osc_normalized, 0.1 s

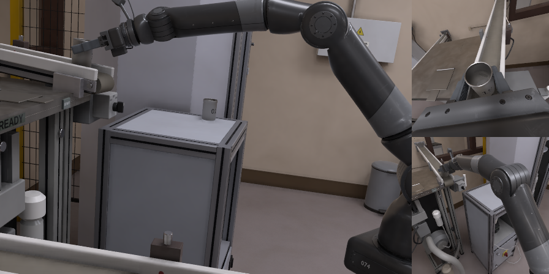R 610 -680 1198, 75 -55 -37, -58 -81 2, 50. Camera 1055 442 1288, -60 -76 -24, -80 60 10

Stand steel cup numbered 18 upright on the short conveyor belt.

[0.001, 0.000, -0.013, 0.000, 0.000, 0.000, 0.22]
